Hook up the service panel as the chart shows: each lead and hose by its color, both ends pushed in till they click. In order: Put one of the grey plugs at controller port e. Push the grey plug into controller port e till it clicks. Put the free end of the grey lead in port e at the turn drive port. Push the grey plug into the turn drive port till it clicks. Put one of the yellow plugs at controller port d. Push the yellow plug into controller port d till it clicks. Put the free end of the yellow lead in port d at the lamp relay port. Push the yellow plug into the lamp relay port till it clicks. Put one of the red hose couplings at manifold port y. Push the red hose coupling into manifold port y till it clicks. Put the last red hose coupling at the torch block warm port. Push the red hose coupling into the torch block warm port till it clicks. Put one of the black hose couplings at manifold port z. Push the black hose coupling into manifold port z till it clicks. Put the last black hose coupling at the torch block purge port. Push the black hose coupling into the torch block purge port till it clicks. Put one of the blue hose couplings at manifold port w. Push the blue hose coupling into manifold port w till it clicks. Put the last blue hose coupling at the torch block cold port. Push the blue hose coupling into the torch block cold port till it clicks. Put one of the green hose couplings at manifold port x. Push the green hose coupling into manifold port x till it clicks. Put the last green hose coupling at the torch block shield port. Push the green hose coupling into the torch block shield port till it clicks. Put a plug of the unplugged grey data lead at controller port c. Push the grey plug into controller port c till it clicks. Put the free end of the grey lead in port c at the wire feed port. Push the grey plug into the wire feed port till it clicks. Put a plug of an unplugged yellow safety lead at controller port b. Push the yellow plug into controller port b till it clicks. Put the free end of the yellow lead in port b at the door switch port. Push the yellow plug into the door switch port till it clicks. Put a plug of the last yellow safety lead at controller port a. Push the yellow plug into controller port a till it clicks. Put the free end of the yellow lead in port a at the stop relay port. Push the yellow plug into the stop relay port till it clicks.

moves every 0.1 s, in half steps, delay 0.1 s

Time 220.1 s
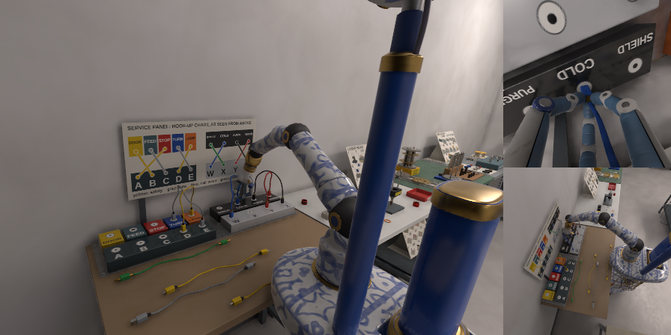C517 R493626551472596507407471522006t500488645i509508646m495507646e541537478

R504504498t500491502i509502500m488504501
Rt500491503i510502501m487504502
R502500501i509502501m489504501
R502496501t500498500i504501500m496502500
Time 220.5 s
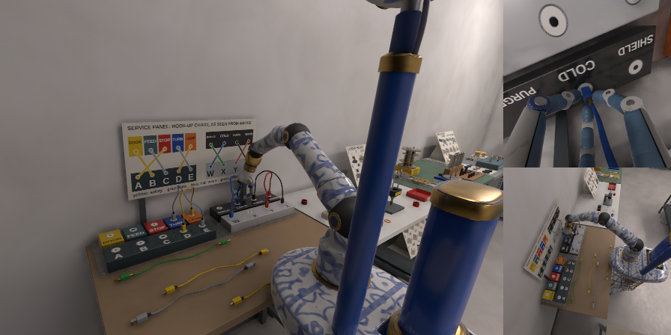C517 R493627550473596506407472522024t500479647i517510646m483510647e541537478

R507484497i500501500
R517468497501500498500i499500500m501500500
R529444493501498498500
R540424491502498497500
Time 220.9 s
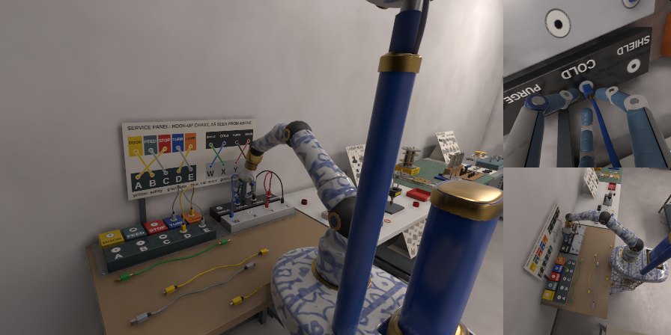C517 R496622550474596507406473522028t500478646i519511646m481511646e543531475

R547412488502498497500
R549406487502496497500
R549406487
R545410482502496497500
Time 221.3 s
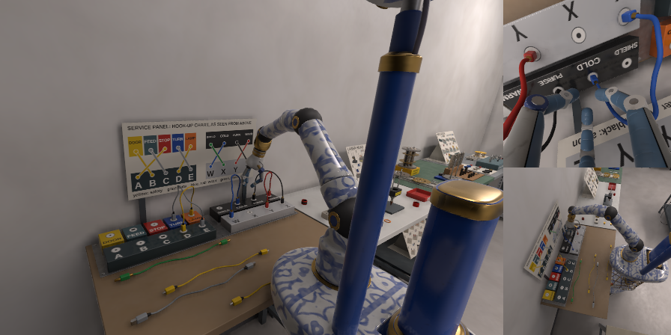C517 R506602547475597508405474520027t500478646i519511646m482511646e550519468

R532430466507490490500
R513456444511486483500
R488490417517480478500
R468514397522472471500
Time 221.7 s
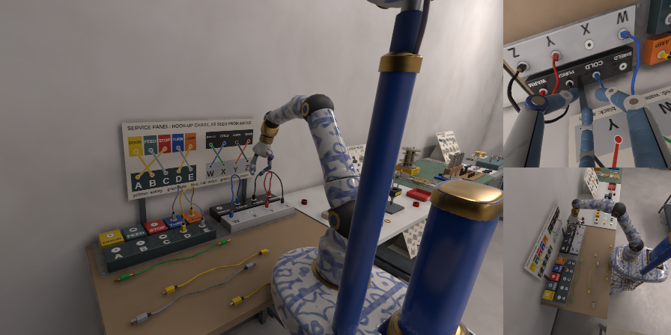C517 R511590538482597514402481511027t500478646i519511646m482511646e551507454

R458528383523468465500
R454536378523468462500
R454540378521470461500
R450542380518470459500
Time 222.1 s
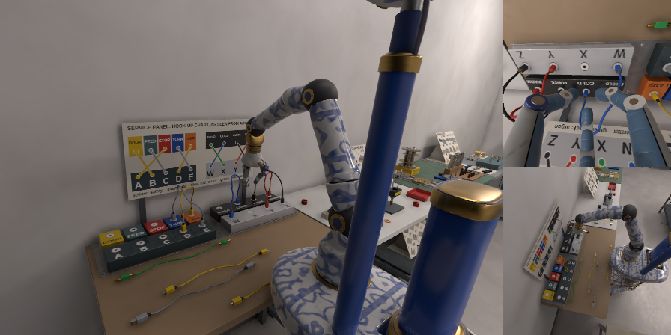C517 R503596513502596529401506486027t500478646i519511646m482511646e545500436

R446548387517470456500
R440558392517468453500
R435566403515468452500
R429574412514470450500
